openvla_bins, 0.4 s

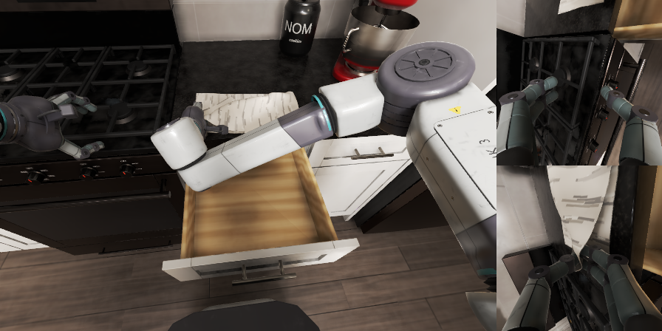R -135 -136 592, -4 -40 92, -4 92 39, 0, tips 0 -3 143, 12 3 145, -12 2 146. L -351 -86 462, 9 -14 99, 23 97 12, 65, tips 0 42 146, 12 -40 147, -12 -40 147. Camera 1355, 2 -59 -80

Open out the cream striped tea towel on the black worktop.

130 126 130 128 128 128 69 128 113 131 128 142 130 128 143 130 128 128 128 128 128 128 131 128 128 128 128 128 128 128 128 128
